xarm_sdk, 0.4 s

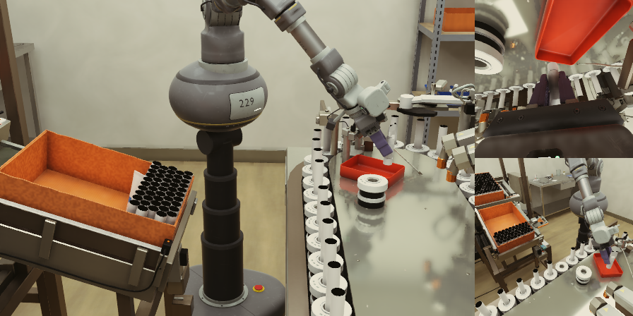R 655 47 105, 42 39 -82, -67 74 1, 22. Camera 1456 -1140 641, -71 60 -38, 65 76 -1
arm.set_servo_cartesian([655.1, 47.0, 104.9, 179.5, 35.1, -138.3])
arm.set_gripper_position(200)

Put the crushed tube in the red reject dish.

arm.set_servo_cartesian([651.4, 56.6, 51.7, 178.7, 35.1, -134.6])
arm.set_gripper_position(112)
